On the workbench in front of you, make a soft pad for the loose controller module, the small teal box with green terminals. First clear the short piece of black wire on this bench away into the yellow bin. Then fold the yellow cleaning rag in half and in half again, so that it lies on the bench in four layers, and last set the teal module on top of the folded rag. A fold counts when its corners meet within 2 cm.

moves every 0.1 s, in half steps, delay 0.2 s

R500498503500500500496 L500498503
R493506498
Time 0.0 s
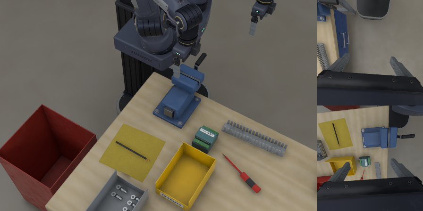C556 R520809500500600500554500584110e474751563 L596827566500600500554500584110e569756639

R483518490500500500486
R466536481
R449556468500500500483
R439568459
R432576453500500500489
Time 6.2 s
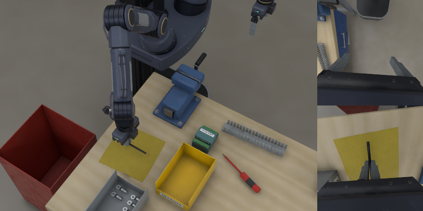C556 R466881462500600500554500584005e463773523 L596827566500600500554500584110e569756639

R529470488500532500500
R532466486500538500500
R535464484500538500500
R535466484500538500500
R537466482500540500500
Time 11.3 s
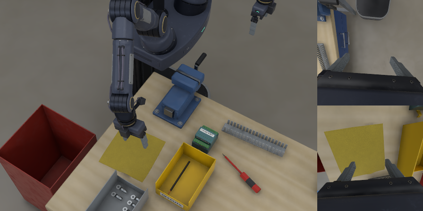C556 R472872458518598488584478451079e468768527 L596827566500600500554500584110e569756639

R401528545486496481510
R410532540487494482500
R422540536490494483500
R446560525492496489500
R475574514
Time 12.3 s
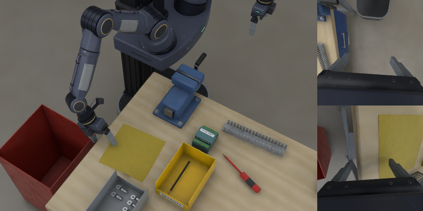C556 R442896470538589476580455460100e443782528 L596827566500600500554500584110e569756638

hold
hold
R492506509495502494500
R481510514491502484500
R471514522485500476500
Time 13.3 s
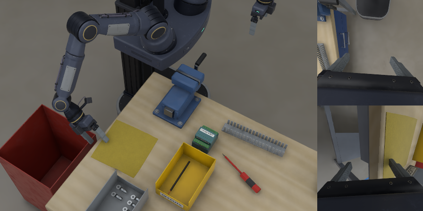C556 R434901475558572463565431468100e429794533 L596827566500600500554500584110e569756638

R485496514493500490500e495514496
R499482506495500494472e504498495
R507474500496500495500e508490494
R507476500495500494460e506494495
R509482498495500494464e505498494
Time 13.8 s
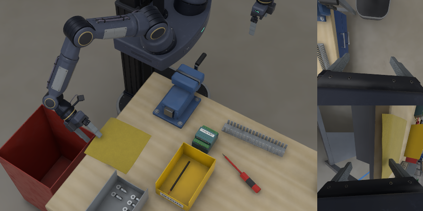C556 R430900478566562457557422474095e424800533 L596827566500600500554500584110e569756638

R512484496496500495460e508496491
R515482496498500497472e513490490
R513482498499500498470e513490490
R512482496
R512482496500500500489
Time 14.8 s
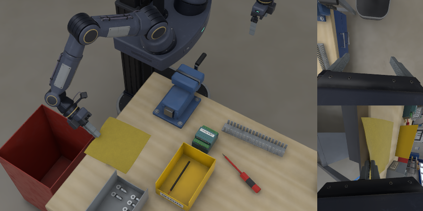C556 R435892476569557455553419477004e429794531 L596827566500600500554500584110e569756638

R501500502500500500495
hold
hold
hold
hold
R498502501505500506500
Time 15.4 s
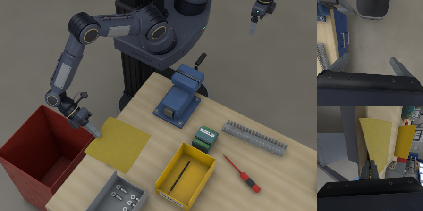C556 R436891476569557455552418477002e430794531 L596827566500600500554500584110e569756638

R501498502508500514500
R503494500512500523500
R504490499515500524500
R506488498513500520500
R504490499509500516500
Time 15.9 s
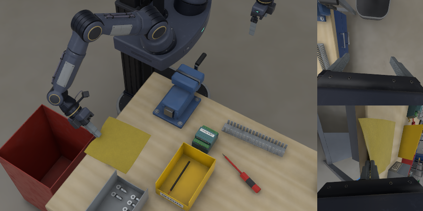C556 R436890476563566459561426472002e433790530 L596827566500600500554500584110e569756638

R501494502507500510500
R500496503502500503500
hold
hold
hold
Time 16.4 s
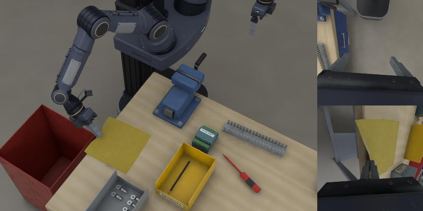C556 R437889475556574464567433468002e440784529 L596827566500600500554500584110e569756639

R503498500506500508500
R504496499513500518500
R509494498519502526500
R509492498522502529500
R509492498523500530500
R509492498524500532500
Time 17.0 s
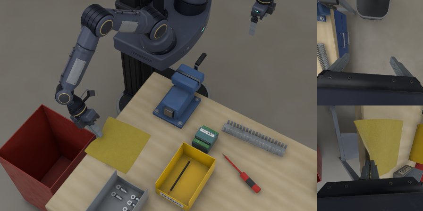C556 R438889475548583470573444462002e445780528 L596827566500600500554500584110e569756639

R509492498522502533500
R508492497520502533500
R509492496520500533500
R511492494521500534500
R512492496519500536500
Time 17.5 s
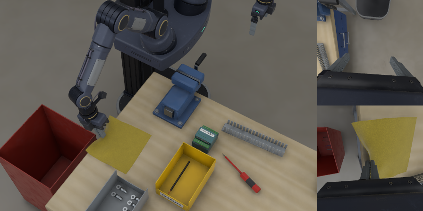C556 R440887474522597487584475453002e459774525 L596827566500600500554500584110e569756639

R512492496519500536500
R512492496518500534500
R514492495520500533500
R520492493520500533500
R524494489518500534500
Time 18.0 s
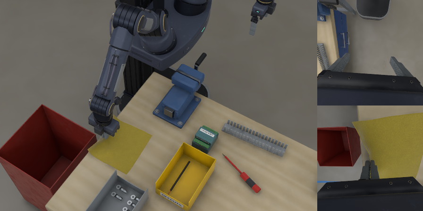C556 R443885472491600505587510452002e472773520 L596827566500600500554500584110e569756639

R526496488519500536500
R528496487518500534500
R531496484513500528500
R538498484511500522500
R541500482508500514500
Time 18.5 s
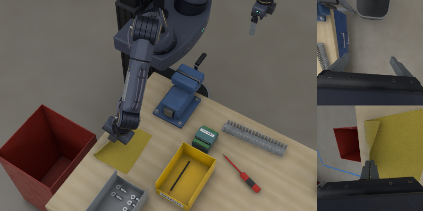C556 R449884468462590521579543456002e488779512 L596827566500600500554500584110e569756639

R544502479506500511500
R546504478505500506500
R546504478504500505500
R546506478
R548508477
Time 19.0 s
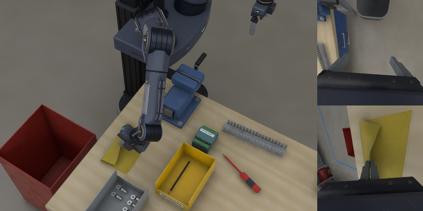C556 R461885462451582527572557460002e498787507 L596827566500600500554500584110e569756639

R546512478
R544516479
R537516482
R529514486
R515508494
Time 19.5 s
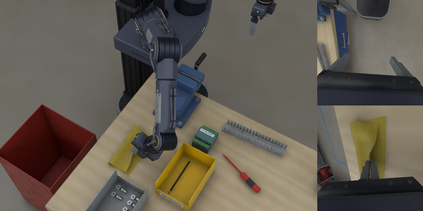C556 R473888456450582528571558460002e504794504 L596827566500600500554500584110e569756639

hold
R500500503
hold
R500500503499500498511
hold
hold
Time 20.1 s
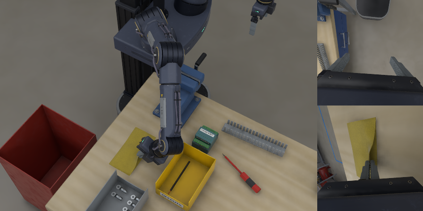C556 R477890454450582528571558460002e506797502 L596827566500600500554500584110e569756639

hold
hold
hold
R498496501
R508486497
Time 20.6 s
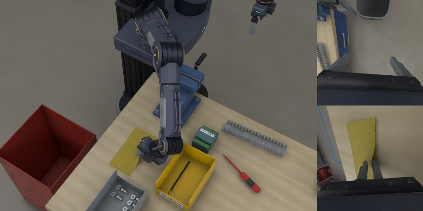C556 R477890454450582528572557460013e505797502 L596827566500600500554500584110e569756639

R517476492
R518468494502494493503
R510468497504486485506
R501468502504478479500
R494470505505474476503
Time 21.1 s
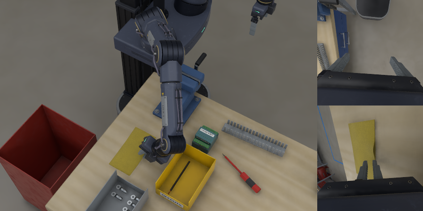C556 R480885452452583527575555463013e506796503 L596827566500600500554500584110e569756639

R487476510506474475500
R486480511506472475509
R486488508504468479500
R489494506502466483508
R492496506501464484500
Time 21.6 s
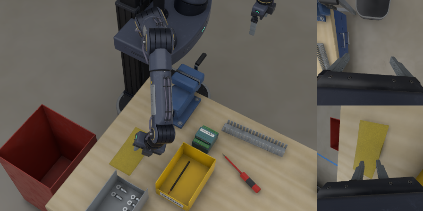C556 R477879453465591522591539486031e497786507 L596827566500600500554500584110e569756639

R491498504500464487508
R489500506500464487500
R488502507500464487509
R489502508499464486500
R489502508500464487508
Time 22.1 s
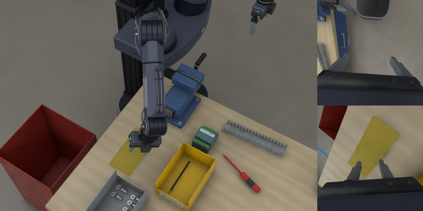C556 R475879454471595512595527517054e491780511 L596827566500600500554500584110e569756639

R489502508500464487500
R488502507500464487509
R489502508500464487500
R489502508502464486508
R489502508501464484500
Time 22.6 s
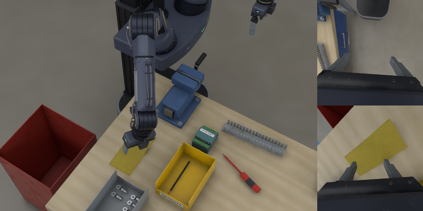C556 R472881455480598505587515547073e484776515 L596827566500600500554500584110e569756639

R487504510499464486508
R487502510500464487500
R490502510500464487508
R490502510500464487500
R489502508499466488503
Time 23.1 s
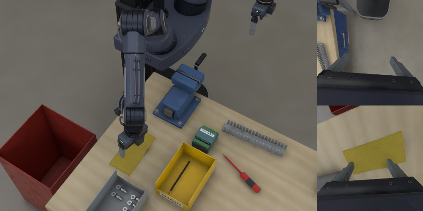C556 R469882457491600501568505573095e476774518 L596827566500600500554500584110e569756639

R492500506500476490500
R495500506500484493500
R498500504500492497500
hold
R500498503
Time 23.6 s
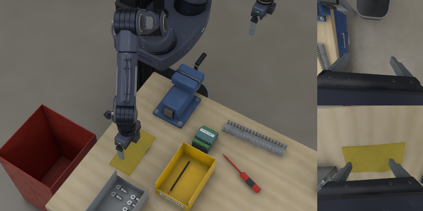C556 R467883458500600500549500587100e471774519 L596827566500600500554500584110e569756639

hold
R500500503
R504510502500502500500
R508524501500504500500
R510532500500504500500
R507534500500504500500
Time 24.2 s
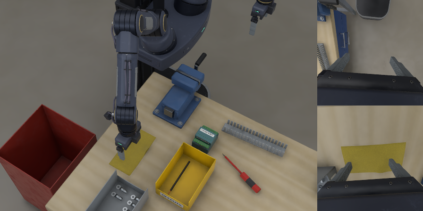C556 R468884458500600500550500587100e471775519 L596827566500600500554500584110e569756639

R506530501
R502522503499502498500
R498510507499510498500
R493502510500520500500
R491500514500528500500
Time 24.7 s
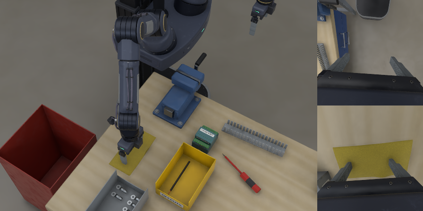C556 R469892458500600500553500585100e472779515 L596827566500600500554500584110e569756639

R488500517500536500500
R487500520500540500500
R487500520500540500500
R489500518500540500500
R487500520500540500500
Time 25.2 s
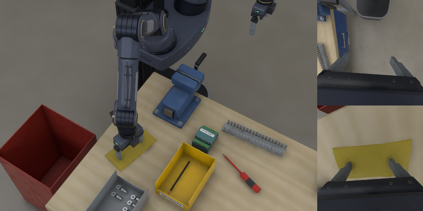C556 R467892461500600500575500566100e472777516 L596827566500600500554500584110e569756639

R490500520500540500500e496496505
R488500521500540500500
R487500520500540500500
R487500520502540499500
R489500518502540499500
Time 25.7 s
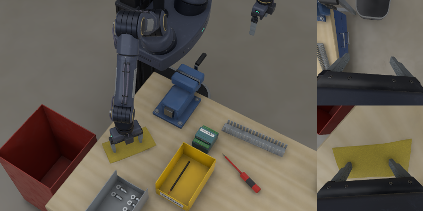C556 R464892466500600499593500536100e472775518 L596827566500600500554500584110e569756639

R487500520500540500500
R487500520500540500500
R488500521500540500500
R489500518500540500500
R489500518502540499500
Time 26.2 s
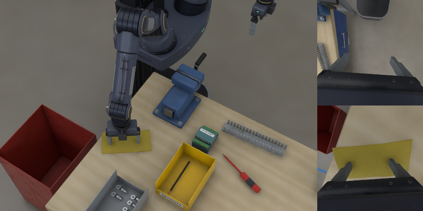C556 R461892470500600499600500501100e473774519 L596827566500600500554500584110e569756639

R487500520502540499500
R488500521500540500500
R488500521500540500500
R489500518500538500500
R489500516500534500500
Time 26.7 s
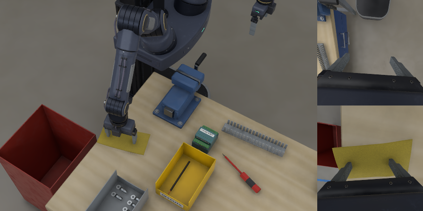C556 R458892474500600500594500466100e474772520 L596827566500600500554500584110e569756639

R492498513500526500500
R494486509
R492472509499506498500
R473466520496502491500
R449472536491500484500
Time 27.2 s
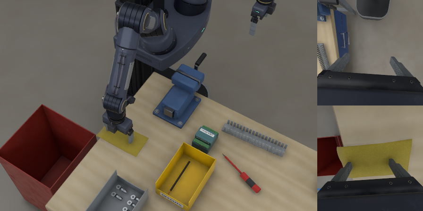C556 R456891477500600500584500446100e475771521 L596827566500600500554500584110e569756639

R437488543487500480500
R444502539484500475494
R465514526481500472500
R482520513480500470490
R492522506479498468500
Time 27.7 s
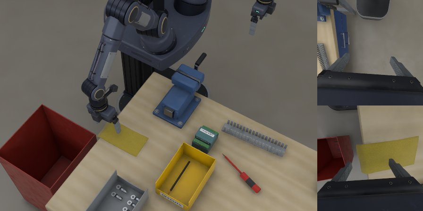C556 R444888485516598489582480446100e466768529 L596827566500600500554500584110e569756639

R494522505479498468483
R496518505479500468500
R500514503479500468492
R503512500480500470500
R504512499479500468492
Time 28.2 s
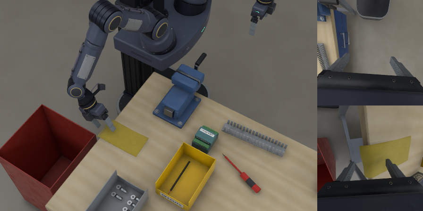C556 R442893486543586472572449453076e451775528 L596827566500600500554500584110e569756638

R506508498480500470500
R504508499481500472497
R503504500486500478500
R501500502490500487484
R504494499495500494500
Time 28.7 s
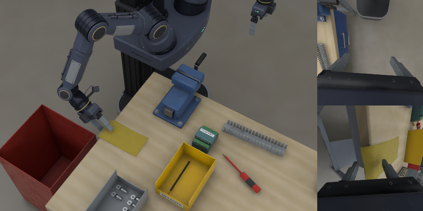C556 R443896485563566459555425464064e438787528 L596827566500600500554500584110e569756638

R506490498498502497482
R501486502
R495486506500500500482
R492486509
R488492511501500502490
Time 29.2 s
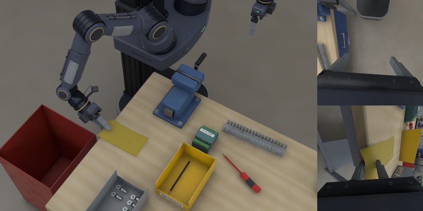C556 R444894485566561456551421467025e435789529 L596827566500600500554500584110e569756639

R490490507500500500490
R492492506500500500494
R494494505500500500495
R496500505501500502500
hold
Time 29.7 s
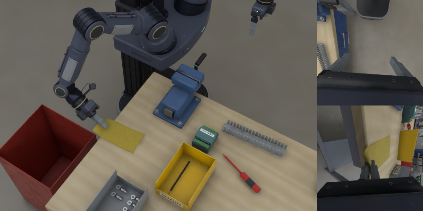C556 R442892486566561457551421467004e436787530 L596827566500600500554500584110e569756638

R500500503
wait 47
R500500503501500502500
R501494502506500508500
R504488499510500517500
R506484498513500520500
R506484498512500519500
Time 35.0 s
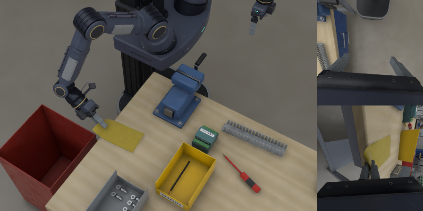C556 R441891486565563458553423465004e437786530 L596827566500600500554500584110e569756638

R503490500508500511500
R501496502504500505500
hold
hold
R503496500506498508500
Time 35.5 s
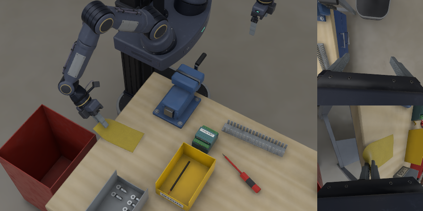C556 R442889486556574463562433459004e444779530 L596827566500600500554500584110e569756638

R503494500513498518500
R504492499516498525500
R506492501520498530500
R507492500523498530500
R506490498524498532500
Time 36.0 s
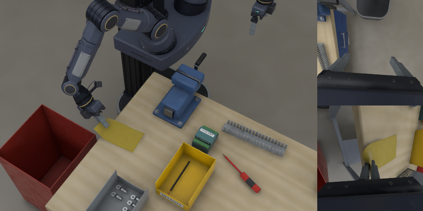C556 R443888486548583470569444455004e450775530 L596827566500600500554500584110e569756639

R504492499522498533500
R504492499519498536500
R507492500518498534500
R506492498518498534500
R506492498519498536500
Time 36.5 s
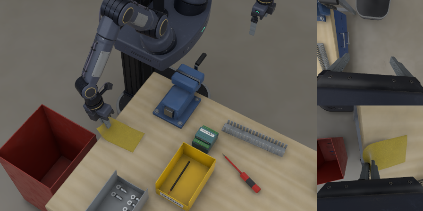C556 R445887485522597489582476448004e463768530 L596827566500600500554500584110e569756638

R506492498519498536500
R508492497519500536500
R509492498518500534500
R510492497518498534500
R512492496518496534500
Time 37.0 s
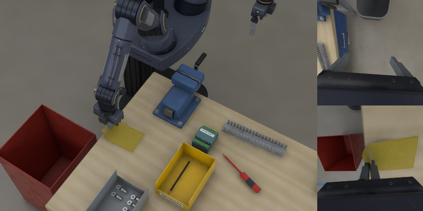C556 R447885484491599506585511449004e474767526 L596827566500600500554500584110e569756638

R514492495519496536500
R515494494519498536500
R521494492520498533500e550532463
R529496488517498530500
R537498482515496524500
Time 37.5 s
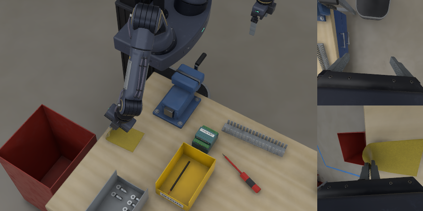C556 R450883482460589521577545455004e488772519 L596827566500600500554500584110e569756639

R542504479512496519500
R544510479
R543516480502500503500
R534520485
R526522488
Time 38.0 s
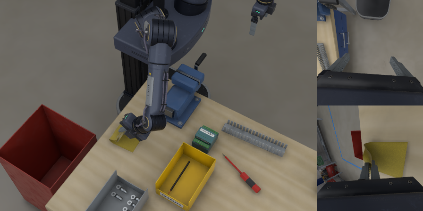C556 R460884476443577530568564464004e499781511 L596827566500600500554500584110e569756639

R514514495
hold
hold
hold
R500498503
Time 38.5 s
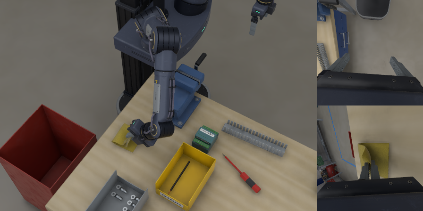C556 R466888473443577530568564464004e503785509 L596827566500600500554500584110e569756639

R500498503500500500512
hold
hold
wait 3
R504498499
R514494495
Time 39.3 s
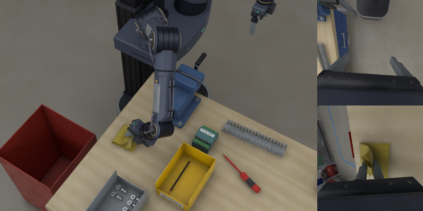C556 R466888473443577530568564464016e503785509 L596827566500600500554500584110e569756639

R523490490500500500504
R529488488
R529488486
R528484487499500498500
R528472487497500490506
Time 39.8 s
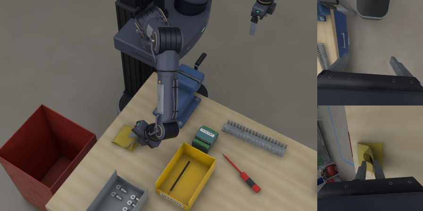C556 R471887471443577531568564464020e504786508 L596827566500600500554500584110e569756639

R529454488494502479500
R523450490492502476500
R515460494493502480500
R510474497498502487500
R504488499
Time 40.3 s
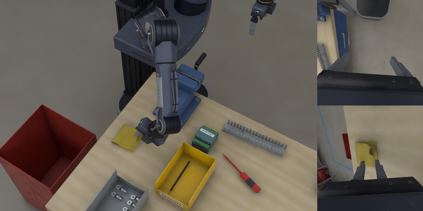C556 R477878467454585528575553461026e501780512 L596827566500600500554500584110e569756639

R500496503499500498503
hold
R500498503500500500500
hold
hold
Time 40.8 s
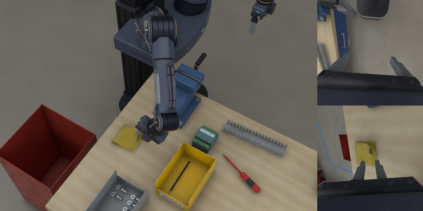C556 R478875467458587527577549460029e499778514 L596827566500600500554500584110e569756639

hold
R508492504496500495500
R518484504493500490509
R536470505488502484500
R554462505485502476510
R572458506481502472500
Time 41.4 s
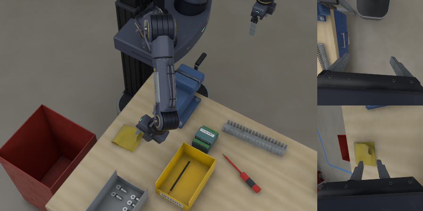C556 R480874467461589525579546459038e498776515 L596827566500600500554500584110e569756639

R586462508481502472515
R600474507482504476500
R605486506487504482515
R610494507491504484500
R609496508491504484513
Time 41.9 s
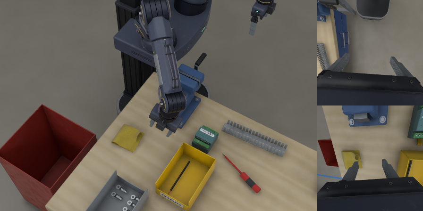C556 R500866468482598511585521452063e494766525 L596827566500600500554500584110e569756639

R609496508489504486500
R604500509490504487508
R596514508492504489500
R585530506494504489500
R554536505
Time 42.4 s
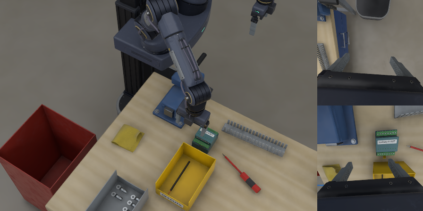C556 R528865469495600503585506447098e500766527 L596827566500600500554500584110e569756639

R525530504498500497500
R508516504
hold
R500500503
hold
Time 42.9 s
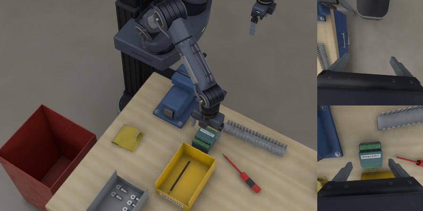C556 R541873470500600500584500446098e507769524 L596827566500600500554500584110e569756639

hold
R498506501
R498520501
R500538500
R501552502500502500500
